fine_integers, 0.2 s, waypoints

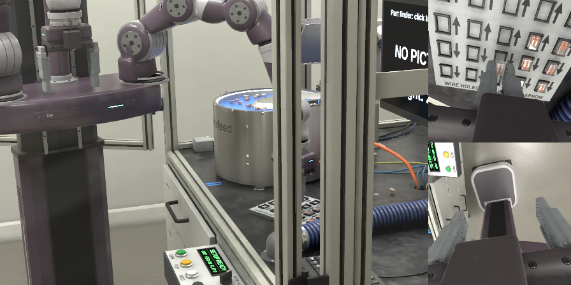R 337 -93 402, 0 0 -100, 0 -100 0, 94. L 385 447 49, 0 0 -100, 97 25 0, 12. Base. Camera 1789 -535 673, -85 46 -27, 48 88 -4
33736,-9278,40203,31409,3,-16,9400,38480,44697,4882,-19194,-24846,55,1191,0,0,0

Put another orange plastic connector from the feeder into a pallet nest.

33746,-9274,40195,31414,2,-10,9400,38434,44703,3958,-19205,-24854,-6,891,1,4,-4
